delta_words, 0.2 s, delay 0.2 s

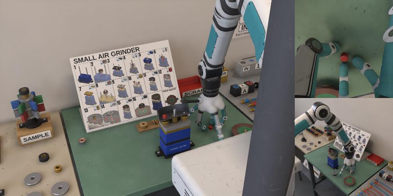R 207 760 999, 5 100 1, 86 -5 51, 33, tips 0 -25 146, 107 -35 135, 15 20 147, -14 19 147, -103 -33 138. Base. Camera 775, -3 53 85, 100 5 0

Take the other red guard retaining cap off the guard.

R left 2 up 55 near 1 tipnear 2 ccw 11 close 17t500507498i503499498m496495498r503496498l493498494
